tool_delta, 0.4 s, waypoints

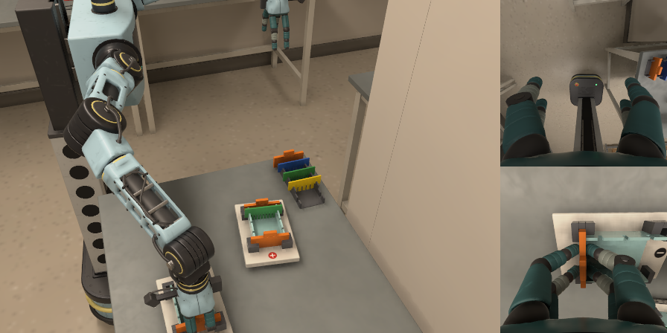R -103 865 526, 0 100 0, -32 0 95, 5, tips 19 -12 131, 19 9 131, -19 9 131, -19 -12 131. L 79 649 1379, 0 100 0, 22 0 -98, 112, tips 19 66 131, 19 -66 131, -19 -66 131, -19 66 131. Base. Camera 921, 0 65 76, 100 0 0

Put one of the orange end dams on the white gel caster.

R500500502500500501516t500493500i500509500m500509500r500493500 L501500500 B500500501
